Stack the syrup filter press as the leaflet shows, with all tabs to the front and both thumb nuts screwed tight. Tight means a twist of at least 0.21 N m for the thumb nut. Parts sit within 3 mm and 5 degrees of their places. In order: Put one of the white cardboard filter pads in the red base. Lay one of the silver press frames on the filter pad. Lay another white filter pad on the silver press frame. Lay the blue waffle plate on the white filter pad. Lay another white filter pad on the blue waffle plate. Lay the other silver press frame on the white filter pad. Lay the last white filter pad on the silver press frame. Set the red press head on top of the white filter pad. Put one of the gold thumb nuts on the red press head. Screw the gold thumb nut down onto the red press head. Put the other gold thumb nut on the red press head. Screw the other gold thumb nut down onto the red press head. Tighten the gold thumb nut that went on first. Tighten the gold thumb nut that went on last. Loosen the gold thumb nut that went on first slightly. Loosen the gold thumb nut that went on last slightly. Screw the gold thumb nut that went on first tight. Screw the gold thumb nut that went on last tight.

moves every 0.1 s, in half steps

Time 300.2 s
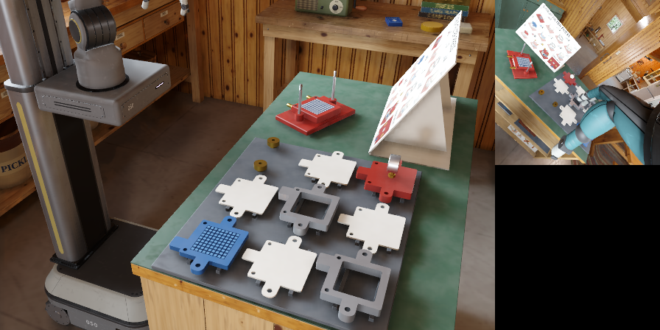C533 R456569514499600499592501461080t513490603i518589604m503589605e389536583

B559491500
B563490499
B565490499
B565490500
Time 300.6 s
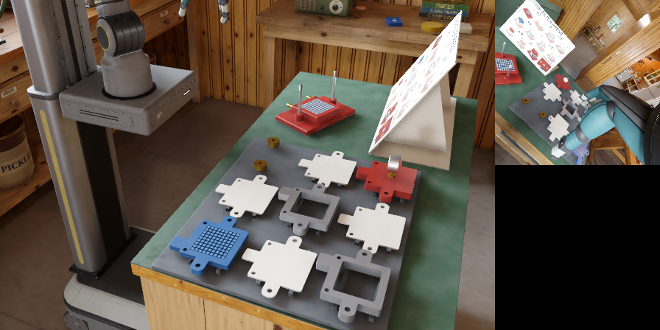C533 R480569500499600499592501461080t513490603i518589604m503589605e411536570

B562490500
B555491500
B545493500
B534495500
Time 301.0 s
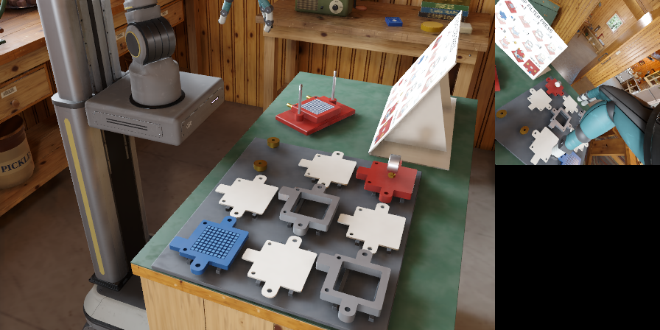C533 R501569487498600499592501461080t513490603i518589604m503589605e431536558

B521497499
B509499500
hold
hold
